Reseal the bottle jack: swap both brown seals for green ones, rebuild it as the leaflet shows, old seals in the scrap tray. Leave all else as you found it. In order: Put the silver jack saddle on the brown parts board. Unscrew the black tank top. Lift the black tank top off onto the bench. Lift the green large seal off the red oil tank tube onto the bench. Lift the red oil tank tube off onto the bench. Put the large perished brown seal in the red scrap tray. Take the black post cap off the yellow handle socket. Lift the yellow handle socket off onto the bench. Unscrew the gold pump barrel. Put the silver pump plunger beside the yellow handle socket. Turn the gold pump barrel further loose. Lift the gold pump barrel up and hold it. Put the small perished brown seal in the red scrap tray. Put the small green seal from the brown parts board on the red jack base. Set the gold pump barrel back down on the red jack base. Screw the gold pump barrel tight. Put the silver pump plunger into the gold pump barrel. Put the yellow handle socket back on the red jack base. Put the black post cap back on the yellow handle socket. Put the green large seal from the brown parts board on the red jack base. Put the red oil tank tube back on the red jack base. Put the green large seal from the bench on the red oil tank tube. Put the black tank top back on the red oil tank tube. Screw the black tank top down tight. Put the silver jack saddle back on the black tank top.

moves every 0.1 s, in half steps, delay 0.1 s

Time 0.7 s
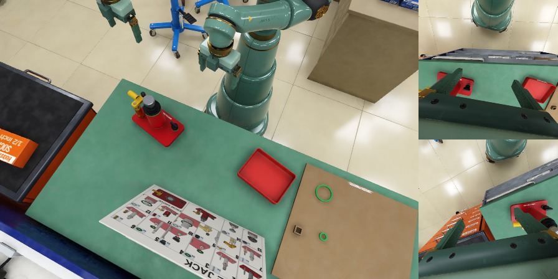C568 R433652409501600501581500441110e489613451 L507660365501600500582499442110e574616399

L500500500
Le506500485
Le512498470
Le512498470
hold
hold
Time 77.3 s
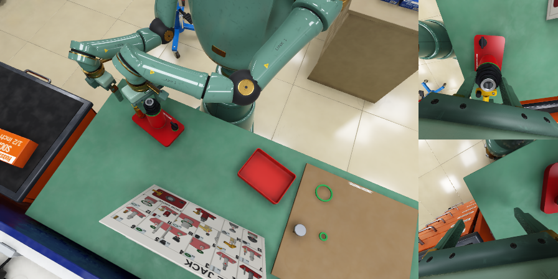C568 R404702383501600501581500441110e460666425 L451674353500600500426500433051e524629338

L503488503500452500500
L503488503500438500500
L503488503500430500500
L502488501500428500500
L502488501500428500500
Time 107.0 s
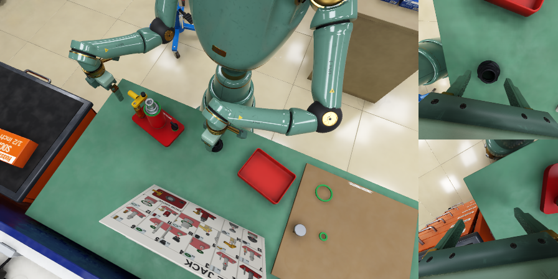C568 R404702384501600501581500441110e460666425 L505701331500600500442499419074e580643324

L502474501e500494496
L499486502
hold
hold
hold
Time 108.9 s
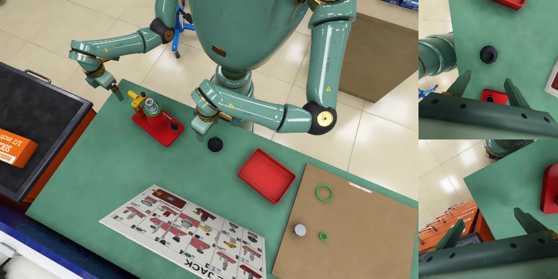C568 R404702384501600501581500441110e460666425 L497684335500600500442500419074e571636319

L457440521
L457438521
L454440522
L442458524e435474510
L428478526500502500500
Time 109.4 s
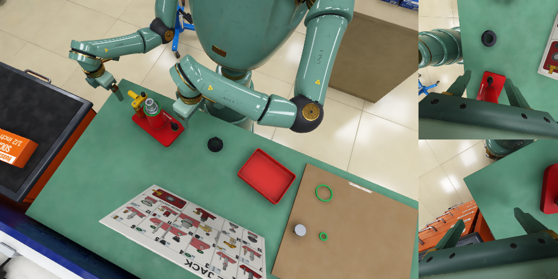C568 R404702384501600501581500441110e460666425 L486669340500600500442500419074e557625316

L420490530500504500500
L417492532499504502500
L418492531499504502500
L420492530499504502500e426498547
L422492530499504502500
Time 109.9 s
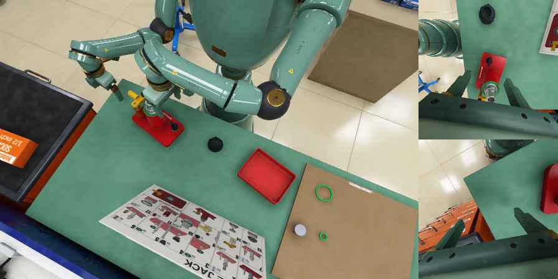C568 R404702384501600501581500441110e460665425 L465665348500600500440500420074e536621324

L427496528501504503500
L454512517
L482532508
L500528500499500502500
hold
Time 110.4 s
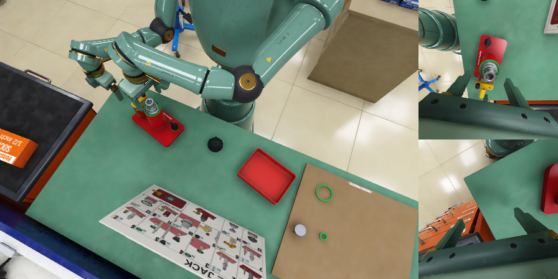C568 R404702384501600501581500441110e460665425 L451667353500600500438500422074e524622335

hold
hold
L500500500
hold
hold
hold
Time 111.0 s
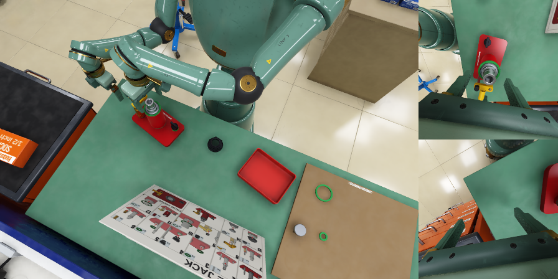C568 R404702384501600501581500441110e460665425 L451668353500600500438500422074e524623335

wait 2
L500506500500500500496
L500514500
L499524502
L497530501
L497534501
L498534499
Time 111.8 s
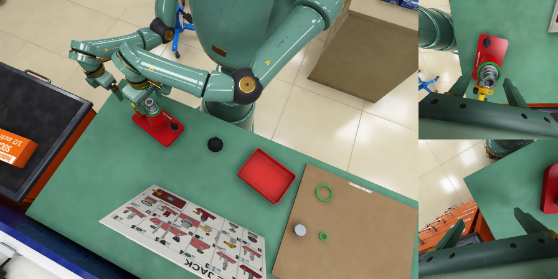C568 R404702384501600501581500441110e460665425 L451673353500600500438500422070e524626336

L500528500
L500518500
L500508500
hold
hold
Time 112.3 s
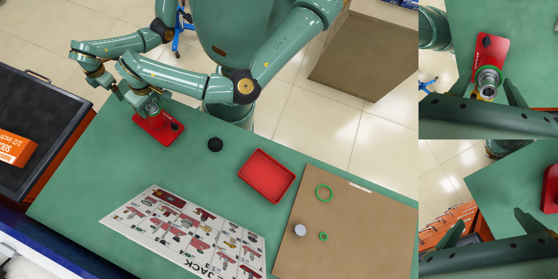C568 R404702384501600501581500441110e460665425 L450679353500600500438500422070e524629338

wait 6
L500500500500500500497
hold
L501500503
L501500503500500500497
hold
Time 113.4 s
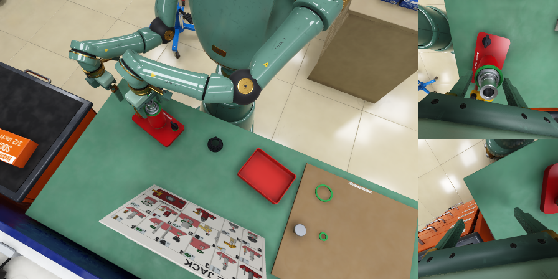C568 R404702384501600501581500441110e460665425 L450679353500600500438500422064e524629338

L500498500500500500497
hold
L502498501500500500497
hold
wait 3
L502498501
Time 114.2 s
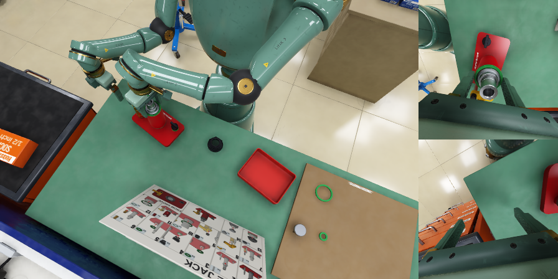C568 R404702384501600501581500441110e460665425 L450679353500600500438500422060e524629338

L502496501
L502492501
L502486501
L501484503
L501488503
L502490501
L501492498
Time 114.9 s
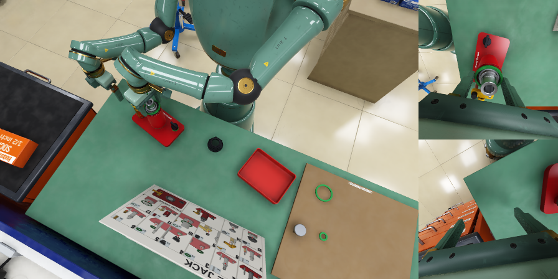C568 R404702384501600501581500441110e460665425 L450677353500600500438500422060e524628337

hold
hold
hold
L502492501500500500497
L502486501
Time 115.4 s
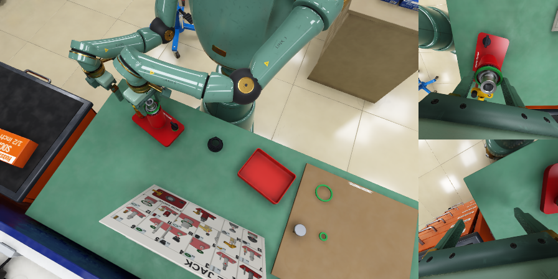C568 R404702384501600501581500441110e460665425 L450676353500600500438500422060e524627337

L502478501
L503470499
L503464497
L504466502
L499470502
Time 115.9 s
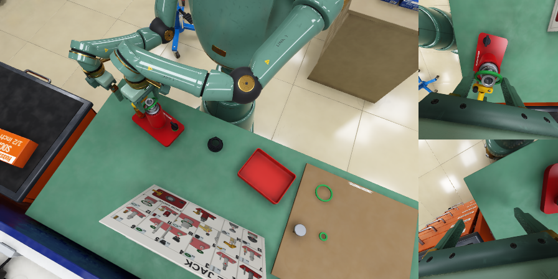C568 R404702384501600501581500441110e460665425 L450670353499600500438500422059e524624336

L497472501
L500476500
L502482501
L500490500
L500496500
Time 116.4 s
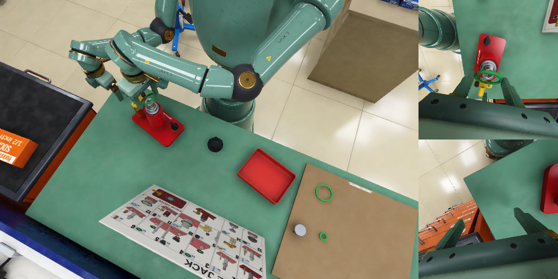C568 R404702384501600501581500441110e460665425 L450664353500600500438500422059e523620335

hold
hold
L513500490e509508493
L526500480
L543500466
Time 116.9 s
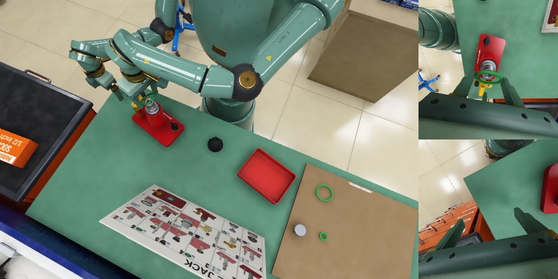C568 R404702384501600501581500441110e460665425 L451664352500600500438500422059e523620334

L554500453
L559502447
L559504447
L553514451500496500500e555518473
L548528453501494498500
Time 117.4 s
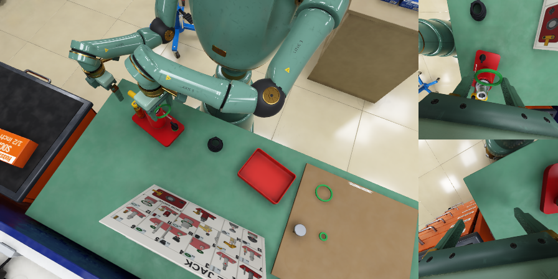C568 R404702384501600501581500441110e460665425 L464664341499600500438499422059e537622324

L545536454499492497500
L545536454498492499500
L547536455500492500500
L550536454500492500500
L548534453500492500500
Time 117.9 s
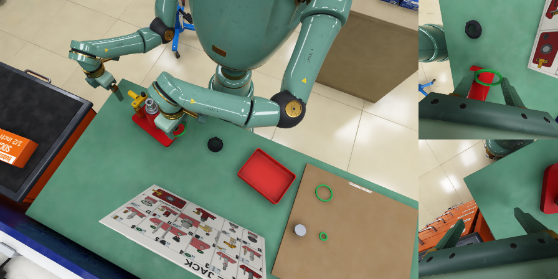C568 R404702384501600501581500441110e460665425 L476673328500600500443500418059e550628320

L546534452500492500500
L546534452500492500500e546524500
L547532450498492499500
L546534452498494499500
L545536454500492500500
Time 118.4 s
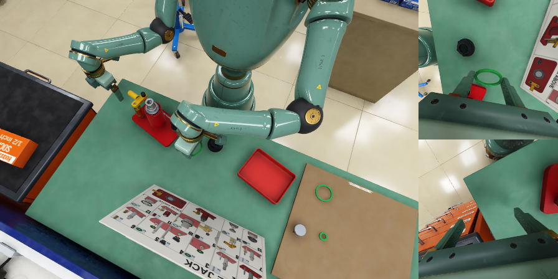C568 R404702384501600501581500441110e460666425 L488682315500600500449500414059e563634319

L545538454500492500500
L544536451500492500500
L547534450500492500500
L545536454498492499500
L534542466
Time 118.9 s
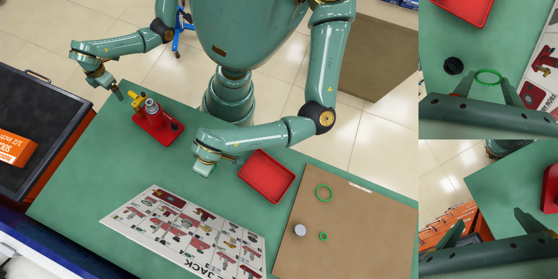C568 R404702384501600501581500441110e460666425 L500692302500600500455500411059e573637319

L519550480
L512552486
L512552488
L511542489
L508530492
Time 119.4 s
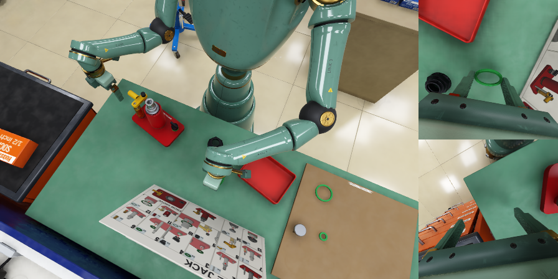C568 R404702384501600501581500441110e460666425 L505704296500600500457500410059e574641322

L504514495
hold
hold
hold
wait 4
L499502502
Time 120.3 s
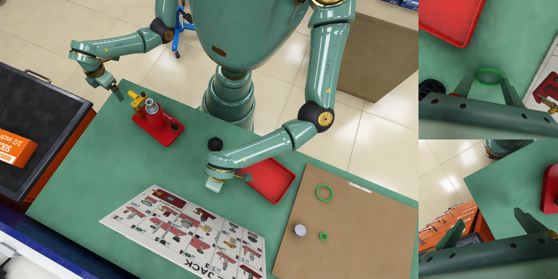C568 R404702384501600501581500441110e460666425 L507709294500600499457499410059e574642323

L497504501
L497506501
L499508502
L500510500
L502510501
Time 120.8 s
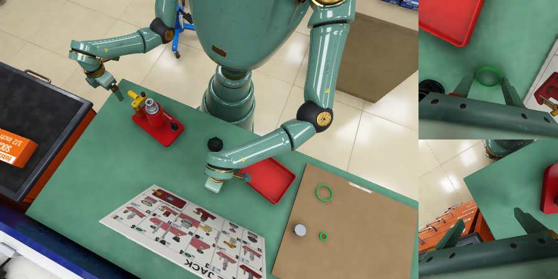C568 R404702384501600501581500441110e460666425 L506710295500600499457499410060e574643323

L502506501
L501506503
hold
hold
hold
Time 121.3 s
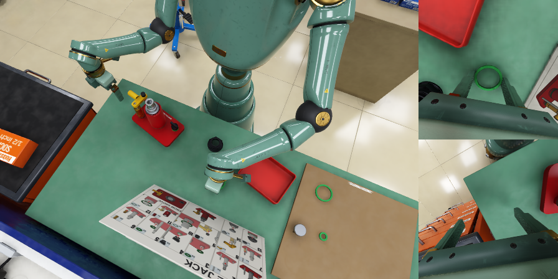C568 R404702384501600501581500441110e460666425 L506712295500600499457500410059e573643324

L500500500502500501515
hold
hold
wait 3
L499486502
L499472502
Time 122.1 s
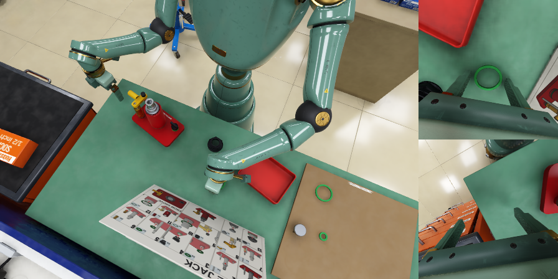C568 R404702384501600501581500441110e460666425 L506712295500600500457500410074e573643324

L500456500
L502448501
L502452501
L502466501500500500500
L499482502
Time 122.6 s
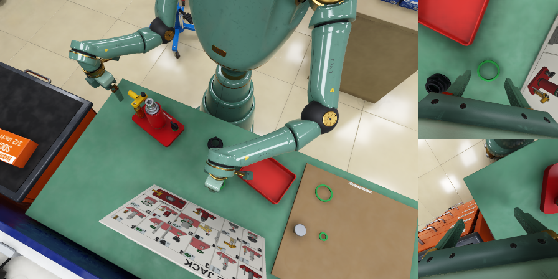C568 R404702384501600501581500441110e460666425 L506701295500600500457500410074e576640321

hold
hold
L502500501
L499498502
L492492510
L483482519
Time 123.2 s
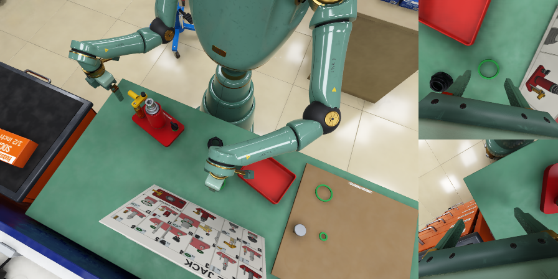C568 R404702384501600501581500441110e460666425 L506699295500600500457500410074e576639321

L473472532
L465464542
L458460548
L458458548
L460458548
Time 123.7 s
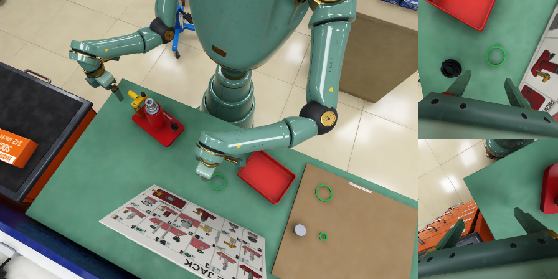C568 R404702384501600501581500441110e460666425 L499692303500600500457499410074e572637320

L461456547
L460458544
L458458543
L457458545e459484500
L459456546
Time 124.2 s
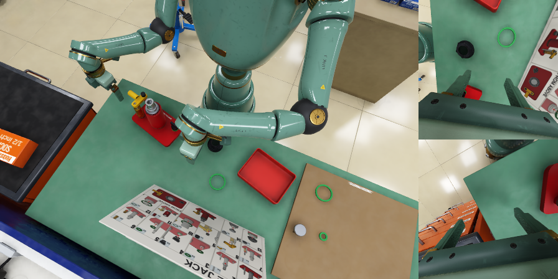C568 R404702384501600501581500441110e460666425 L488681315500600500457500410074e563632318

L461458547
L461458547
L457458547
L455460546
L452470547500506500500
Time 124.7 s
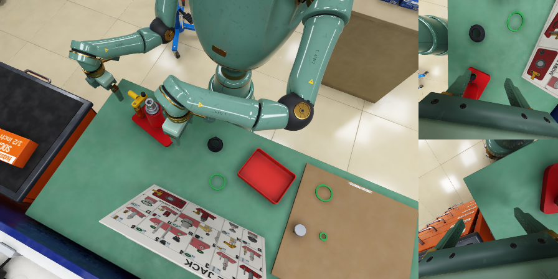C568 R404702384501600501581500441110e460666425 L477670327500600500457500410074e552626318

L449484550500512500500e442494524
L444492550500516500500
L442492551500516500500
L442490550499516502500
L444492550499516502500
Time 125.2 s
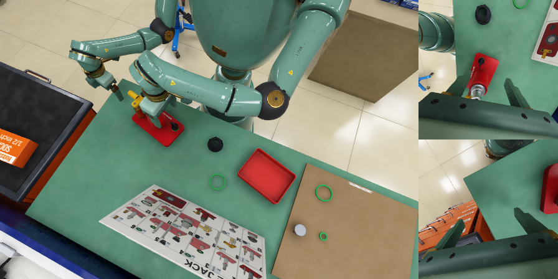C568 R404702384501600501581500441110e460666425 L463665340500600500448500414074e536623325

L446492551499516502500
L448494547500514500500
L465514531e470514535
L488536512
L502542501499502502500
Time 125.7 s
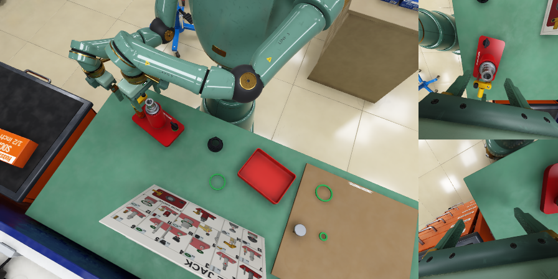C568 R404702384501600501581500441110e460666425 L450665352501600500438500421074e523621335

L503532497
L502516501
L502504501
hold
hold
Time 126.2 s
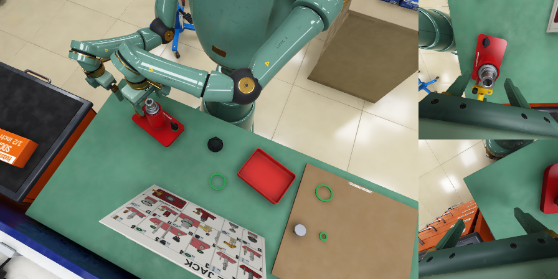C568 R404702384501600501581500441110e460666425 L451672352500600499437499422074e524626336

hold
hold
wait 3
L499510502500500500497
L498520504
L500532504
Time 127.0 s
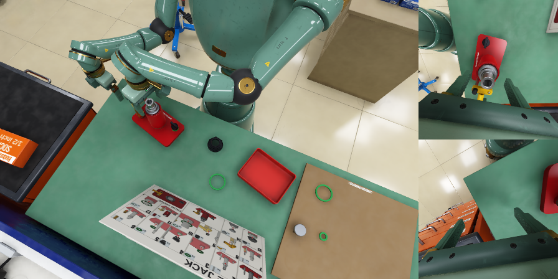C568 R404702384501600501581500441110e460666425 L451673352500600499437499422071e524627337

L501540503
L500544504
L498542504
L499534502502498501503
L499524502
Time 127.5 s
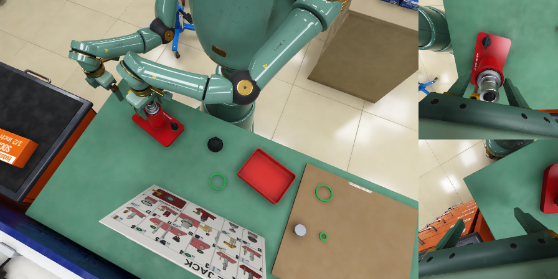C568 R404702384501600501581500441110e460666425 L450683353500600499437500422071e524632340

L500512500499500502497
hold
hold
hold
hold
hold
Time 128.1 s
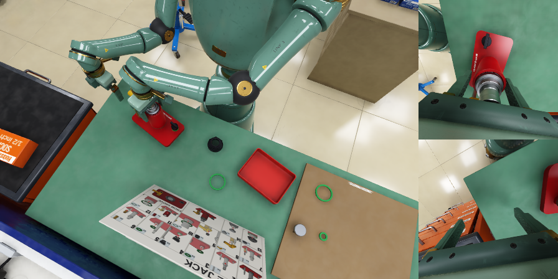C568 R404702384501600501581500441110e460666425 L450686353499600500438499422071e525634340

L502500501500500500503
hold
L500500500500500500497
hold
L499498502500500500497
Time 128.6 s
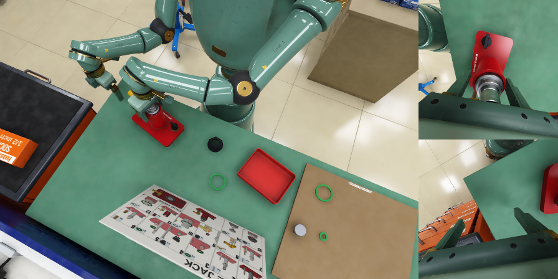C568 R404702384501600501581500441110e460666425 L450686353499600500438500422071e525634340

L501498503500500500493
hold
L502500501500500500493
L500500500
L501500503500500500493
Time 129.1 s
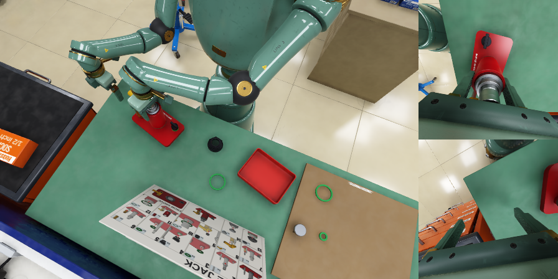C568 R404702383501600501581500441110e460666425 L450686353499600500438499422060e525634340

hold
hold
L502500501500500500504
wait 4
L501498503
L502496501
L502492501
L502488501
L502486501
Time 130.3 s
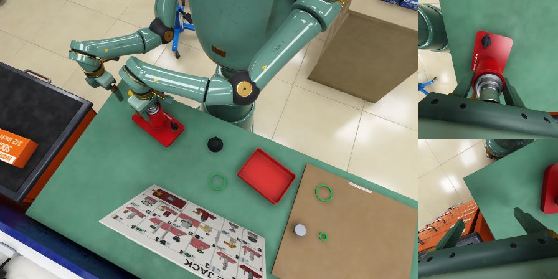C568 R404702383501600501581500441110e460666425 L450686353500600500438499422060e525634340

L502488501
hold
hold
hold
L502488501
L502482501
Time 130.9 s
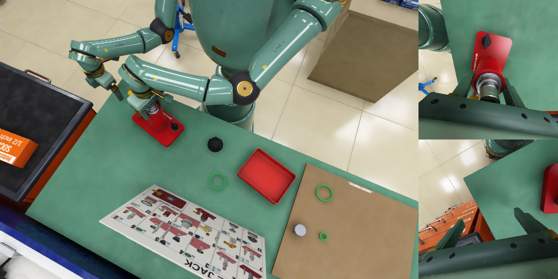C568 R404702384501600501581500441110e460666425 L450685353499600500438499422060e525633340

L500474500
L500468500
L499460502
L500462500
L500464500
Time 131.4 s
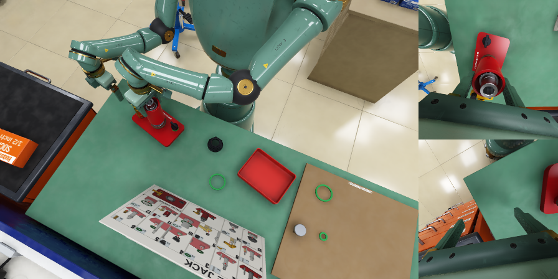C568 R404702384501600501581500441110e460666425 L450677353499600500438499422060e524630338

L501466498
L500464500
L502464501
L502464501
L502466501
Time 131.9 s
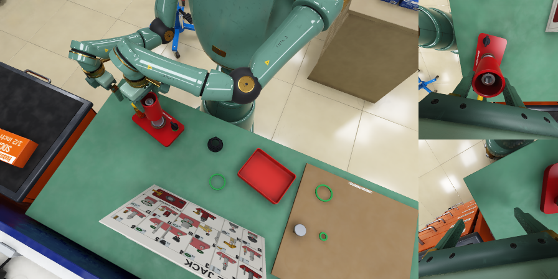C568 R404702384501600501581500441110e460666425 L450669353499600500438499422060e523625336

L501472503
L501478503
hold
L500492500
hold
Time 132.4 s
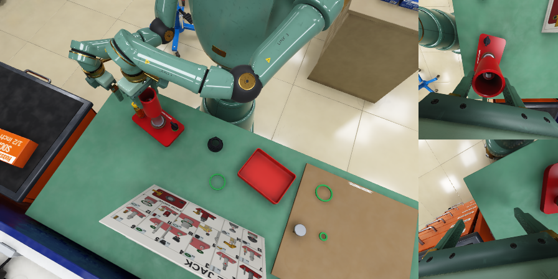C568 R404702384501600501581500441110e460666425 L450664353499600500438499422060e523621335

hold
L502490501
L502482501
L500474500
L502468501
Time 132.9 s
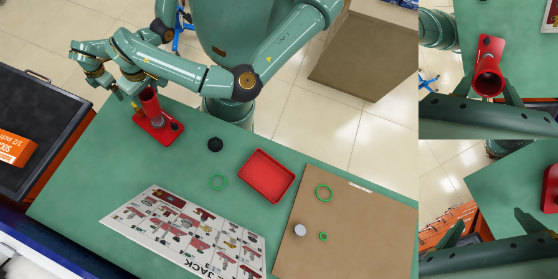C568 R404702384501600501581500441110e460666425 L450662353499600500438499422060e523620335

L502462501e496482500
L500462500
L499464502
L499466502
L500464500
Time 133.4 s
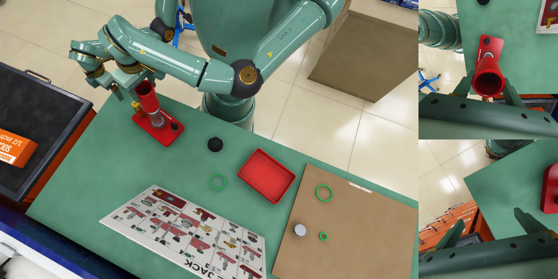C568 R404702384501600501581500441110e460665425 L450654353499600500438499422060e522615334

L500464500
L502464501
L501466503
L501470503
L501478503
